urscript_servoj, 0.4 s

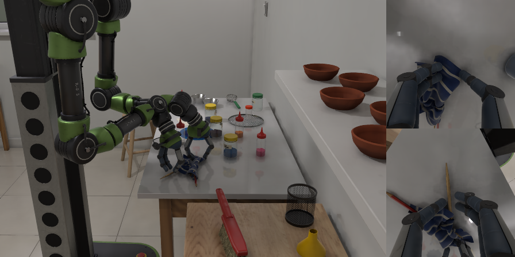R joints -55 -10 111 -40 -97 -99, 323 -3 29, 0 0 -100, -84 54 0, 15, tips 0 -17 145, 12 16 147, -12 15 146. L joints -20 -15 113 -19 -63 -149, 418 130 17, 0 0 -100, 99 12 0, 31, tips 0 25 145, 12 -24 146, -12 -23 146. Torso joints 618. Base. Camera 507 -1347 728, -7 93 -37, 100 7 -1
servoj([-0.9519, -0.1738, 1.9372, -0.7053, -1.6884, -1.7354]) # right
rq_move(225) # right
set_thumb([0.000, -0.017, 0.145]) # right
set_index([0.012, 0.016, 0.147]) # right
set_middle([-0.012, 0.015, 0.146]) # right
servoj([-0.3554, -0.2584, 1.9766, -0.3338, -1.1006, -2.6085]) # left
rq_move(192) # left
set_thumb([0.000, 0.025, 0.145]) # left
set_index([0.012, -0.024, 0.146]) # left
set_middle([-0.012, -0.023, 0.146]) # left
set_torso([0.618])
set_base([0.000, 0.000, 0.0000])

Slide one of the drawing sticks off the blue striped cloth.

rq_move(226) # right
set_index([0.012, 0.015, 0.146]) # right
set_middle([-0.012, 0.014, 0.146]) # right
servoj([-0.3538, -0.2582, 1.9784, -0.3325, -1.1033, -2.6116]) # left
rq_move(191) # left
set_middle([-0.012, -0.024, 0.147]) # left
set_base([0.000, 0.000, 0.0001])
